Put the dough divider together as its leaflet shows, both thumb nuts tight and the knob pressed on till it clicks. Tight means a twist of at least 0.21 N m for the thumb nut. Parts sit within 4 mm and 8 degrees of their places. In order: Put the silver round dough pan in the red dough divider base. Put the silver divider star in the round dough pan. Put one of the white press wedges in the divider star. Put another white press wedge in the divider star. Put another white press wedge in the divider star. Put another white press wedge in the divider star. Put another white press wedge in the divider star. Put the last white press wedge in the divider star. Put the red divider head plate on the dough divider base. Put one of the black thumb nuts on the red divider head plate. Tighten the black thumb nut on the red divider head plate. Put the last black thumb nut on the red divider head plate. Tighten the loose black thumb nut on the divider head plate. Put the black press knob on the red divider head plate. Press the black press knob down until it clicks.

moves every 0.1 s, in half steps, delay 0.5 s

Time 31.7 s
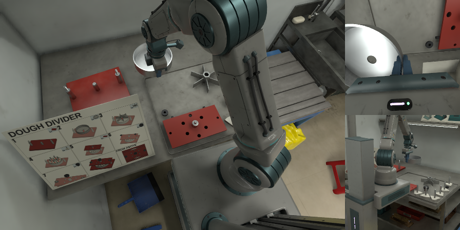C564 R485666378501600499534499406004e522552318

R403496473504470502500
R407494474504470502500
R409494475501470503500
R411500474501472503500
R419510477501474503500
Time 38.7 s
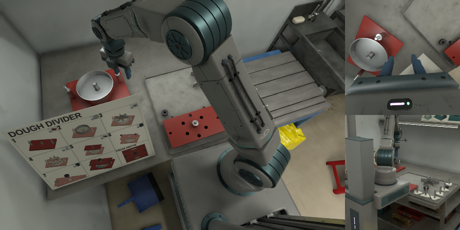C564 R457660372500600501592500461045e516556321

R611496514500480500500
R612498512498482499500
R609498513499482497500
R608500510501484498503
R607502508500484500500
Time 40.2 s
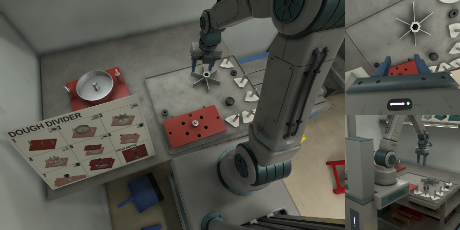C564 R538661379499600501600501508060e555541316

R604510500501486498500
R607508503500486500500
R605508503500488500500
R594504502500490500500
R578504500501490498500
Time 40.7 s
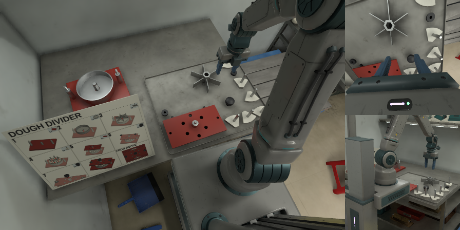C564 R565664378500600501598500519060e564542317

R556502502501492498500
R536502502
R516502502500498500500
hold
R500500500
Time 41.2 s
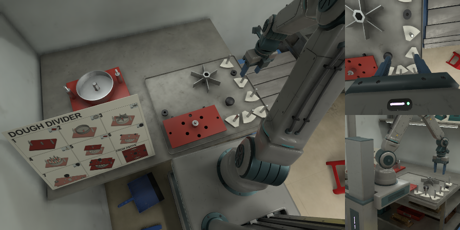C564 R588665378499600500596500529060e573543319

hold
hold
B496500500
B485500500
B469500501
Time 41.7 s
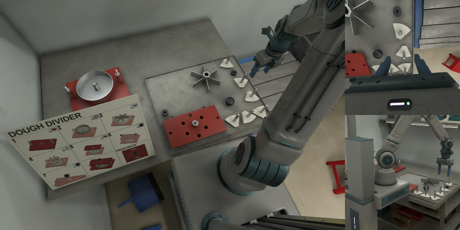C564 R597666379500600501594500533060e576544320

B454500501
B444500501
B442500501
B447500501
B457500501
B472500501
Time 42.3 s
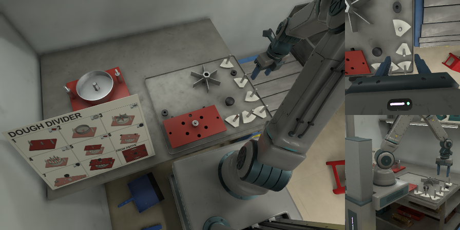C564 R598666374500600500594500533060e578544315

B489500503
B499500514
B502500531
R498500499 B501500551
R497498497 B500500563
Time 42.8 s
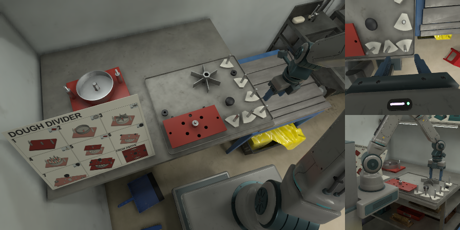C564 R606666346500600501594500533060e586544287

B500500565
B500500557
B500500542
B500500522
hold
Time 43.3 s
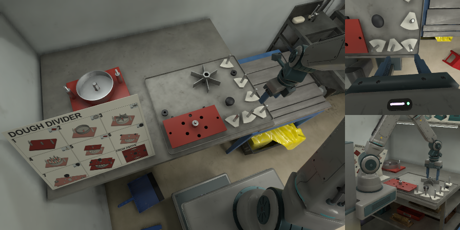C564 R595666348500600501591500542060e579544288

R503500502
hold
hold
hold
hold
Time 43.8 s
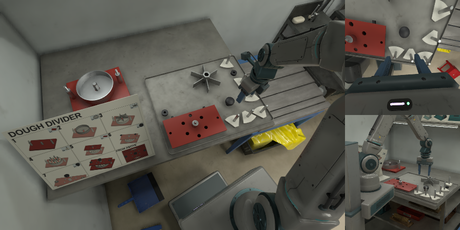C564 R576666349500600501583500556060e571544288

B502500500
B510500500
B523500500
B538500500
B550500500
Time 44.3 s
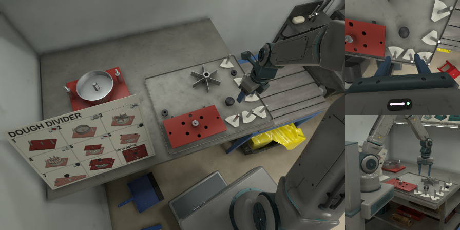C564 R577666349500600501583500555060e572544288

B559500499
B564500499
B565500499
B562500499
B555500499
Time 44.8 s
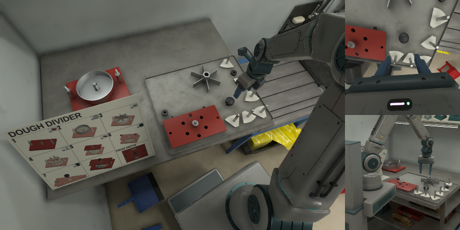C564 R572666358500600501583500555060e565544299

B544500499
B531500499
B516500500
hold
hold
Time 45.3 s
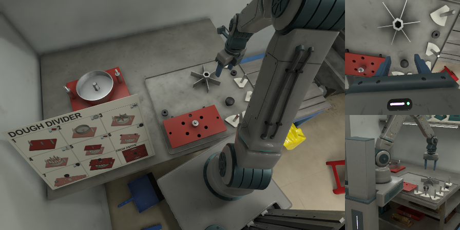C564 R556666386500600501584500555060e549544326

hold
hold
hold
hold
R496516499
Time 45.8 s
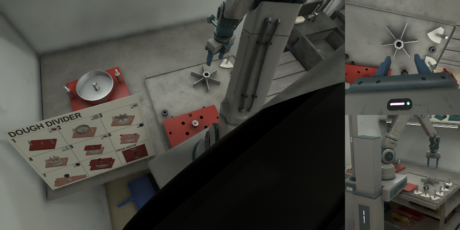C564 R551666395500600501584500555060e545544334

R490536503500498500495
R486558505500496500500
R484570505500496500497
R482572504500496500500
R483566502
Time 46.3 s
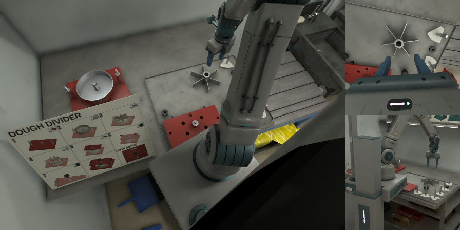C564 R551666395500600501584500555060e545545334

R490554500500498500500
R496546499
R499536502
R500530500
R500520500
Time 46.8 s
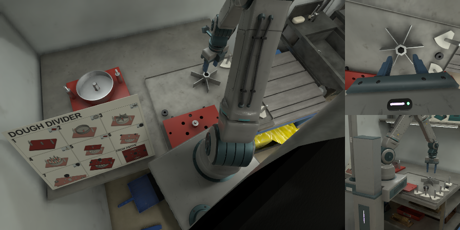C564 R547681396500600501582500557052e544552346

R500516497
hold
hold
hold
R500500500500500500460
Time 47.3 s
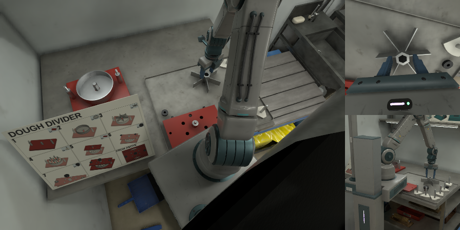C564 R546692396500600500582500558052e544557352

R502500501500500500460
R502500501500500500460
R502500501500500500490
R502500501500500500490
R502500501500500500490
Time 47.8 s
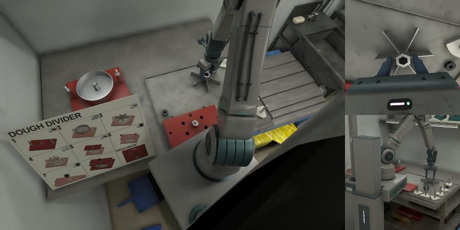C564 R546693396500600500582500558047e544558352

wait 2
R500486500
R503468500
R503448500
R497434498
R480430497500502500500
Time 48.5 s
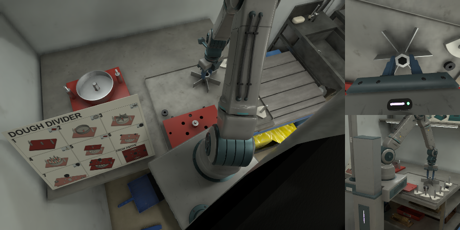C564 R546693396500600500582500558034e544558353

R456436495500504500500
R429450492500506500500
R408464489500506500500
R396474490500506500500
R393478490500508500500
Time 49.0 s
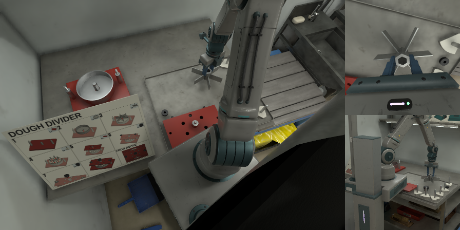C564 R546684396500600501582500558034e544553346

R396478490500508500500
R397478488500508500500
R397476488500508500500
R395476487499508502500
R396476485499508502500
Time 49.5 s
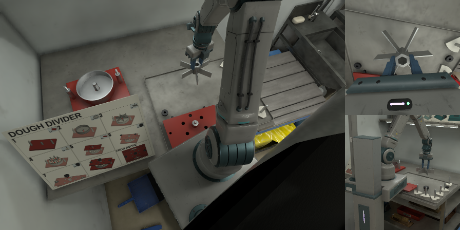C564 R525672394500600501585500553034e532546336

R398474486500506500500
R401476489500506500500
R403478490500508500500
R403480490500508500500
R400482488500506500500
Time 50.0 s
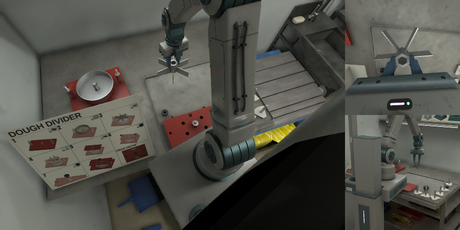C564 R501667392500600501588499547034e523546333

R398490486
R398494486500502503500
R398496484500502503500
R396494480
R395498477
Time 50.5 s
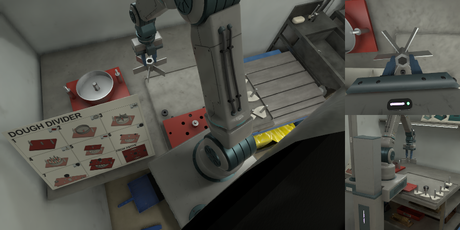C564 R476661389501600500591499542034e513548331

R395502477500500500500
R398504479
R399502482
R399504482
R402508482
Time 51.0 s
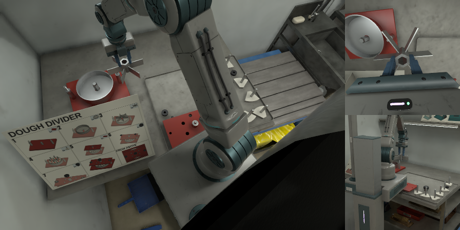C564 R447659384500600500592500539034e498555331

R422522484
R450536490
R478544496
R493542500
R499538502
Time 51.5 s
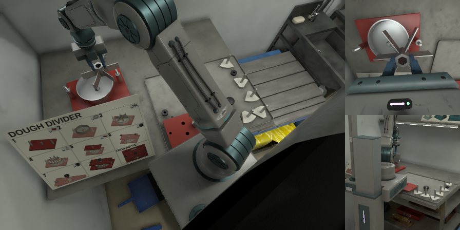C564 R421661379500600500592500539034e483566332

R500532503
R504524501
R504512501
R504504498
hold
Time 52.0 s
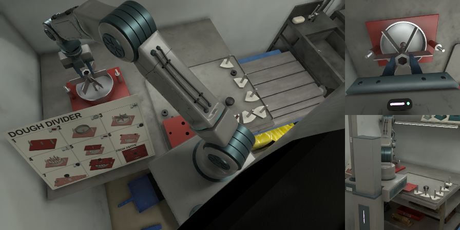C564 R411669378500600500592500539034e478573333

hold
hold
R502500501
R503502502
R503506502
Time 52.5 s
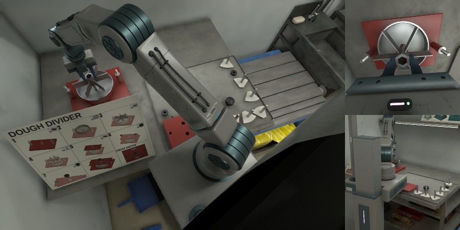C564 R412675378500600500592500539034e477575334

R503506502
R503506500
R503504500
R503502500
hold
R500500500
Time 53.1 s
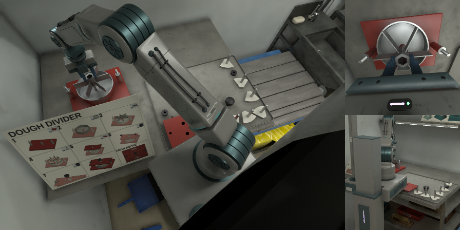C564 R412676378500600500592500539034e477576334

R500500500
hold
hold
hold
R500500500
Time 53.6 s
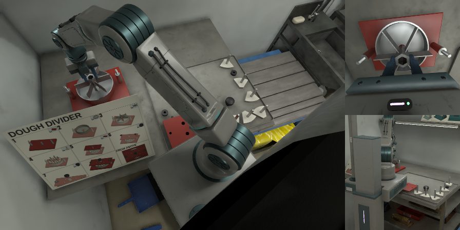C564 R412677378500600500592500539034e477576334

R500502500
R500506500500498500500
R502508501
R502510501
R500510503
R502510501
R502510501
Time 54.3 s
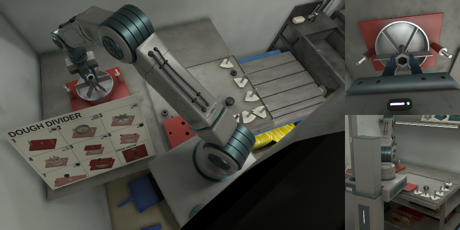C564 R412677378500600500592500539034e476576335

R502510501
R502512501
R502512501
R503514500
R500514500
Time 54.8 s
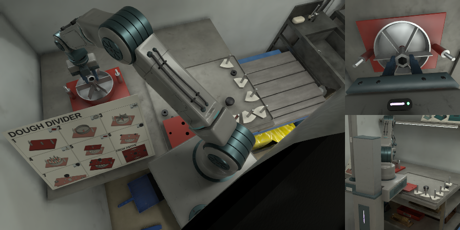C564 R412681378500600500592500540034e476578335

R500516500
R499516502
R499514502
R500512503
R502512501
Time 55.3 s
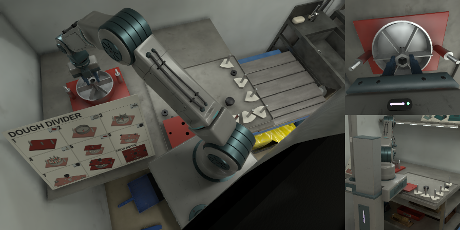C564 R412684378500600500592500540034e475579336

R502510501
R502506501
hold
hold
R502504501500500500518
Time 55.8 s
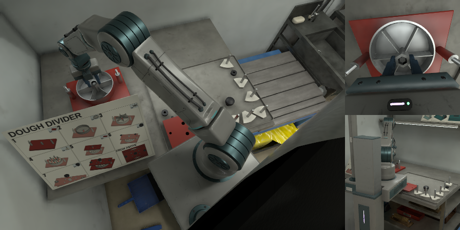C564 R412688378500600500592500540034e474581337

R503500500
hold
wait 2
R500500500
hold
hold
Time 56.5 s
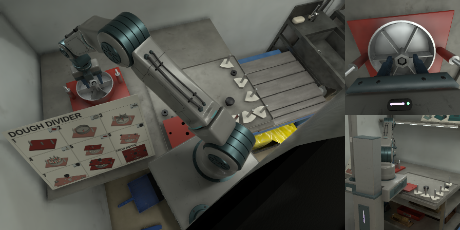C564 R413688378500600500592500540052e474581337

R500482500
R499460502
R500436500
R507422498
R526424499500498500500
R548436503500494500497
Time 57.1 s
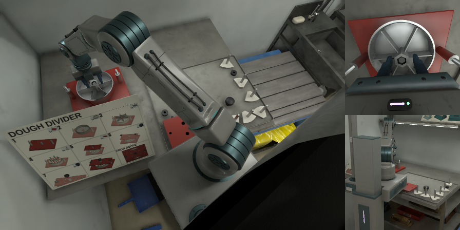C564 R413688378500600500592500540052e474581337

R578460508500490500500
R600478512500488500500
R612490514500488497500
R612492511500486497496
R608494508500486500500
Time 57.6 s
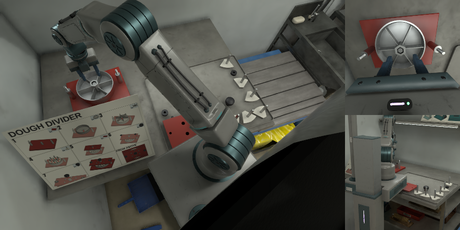C564 R415671378500600501591500541052e479573334

R611494508500486500500
R612494511500486500500
R611498515498486499497
R611500515498488499500
R612500516498488499500
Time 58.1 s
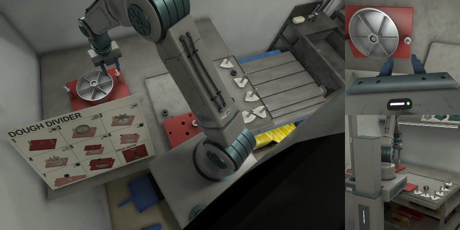C564 R444667381500600501585500552045e497556333

R610500522501488498500
R609502528501490498500
R605504533500490500500
R603504532500490500497
R602504534500490500500
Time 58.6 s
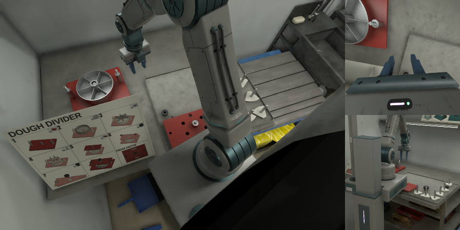C564 R472666384499600500579500562042e513549332

R598504536500490500500
R600504540500492500500
R602506541501492498500
R606504542501492498500
R607502540498490499500
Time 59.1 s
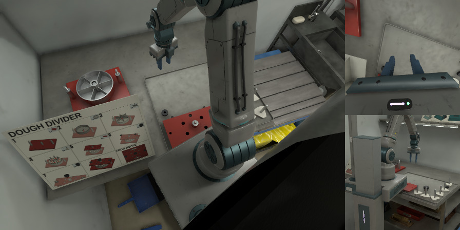C564 R499667392499600501573500569039e525546334

R607504540498492499500
R605508540500492500500
R602512541501492498500
R603512542501490498500
R605510543500490500500
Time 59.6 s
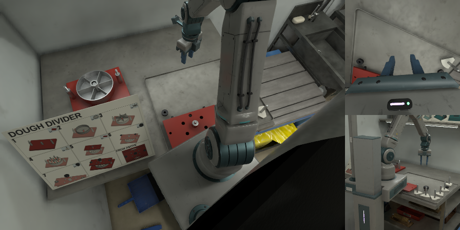C564 R525668401499600500567500574039e536548339

R605508543500492500497
R606506542500492500500
R604508538501492498500
R591522532503492500500
R570540527
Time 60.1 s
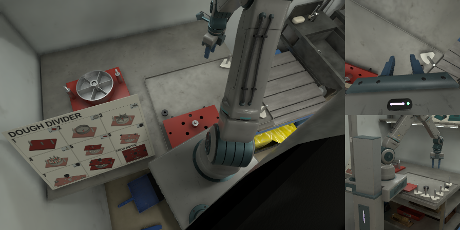C564 R552670412500600500561500580039e549553346

R537552517500498500500
R516556509500498500497
R503554502
R502552501
R500546503
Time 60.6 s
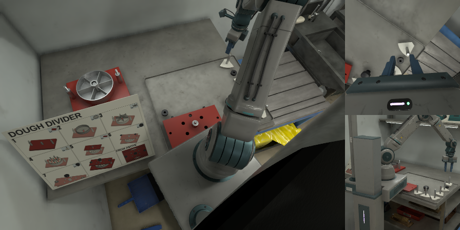C564 R575674420499600501556500583036e559559352

R498538503
R497526500
R498514499
R501506498
hold
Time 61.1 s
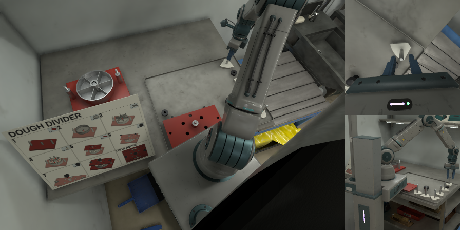C564 R578689422499600500555500584033e564569360

hold
hold
R497500498500500500491
R494500498500500500467
hold
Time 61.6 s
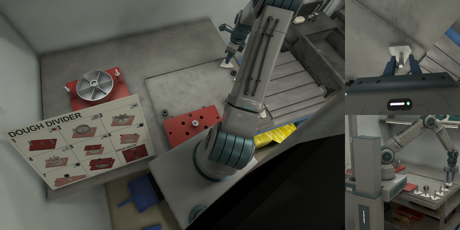C564 R578692422499600501555500584033e564571361

hold
hold
hold
hold
hold
hold
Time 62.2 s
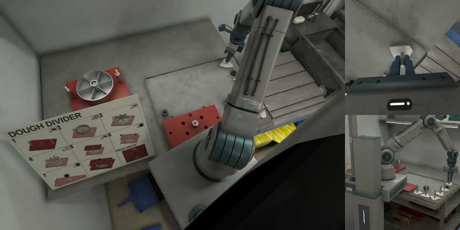C564 R577692422499600501555500584012e564571361

R498484499
R498466499
R496444499
R497434500
R497428500
R497430500
R493428500
R484432495500502500500
R456450482500506500500
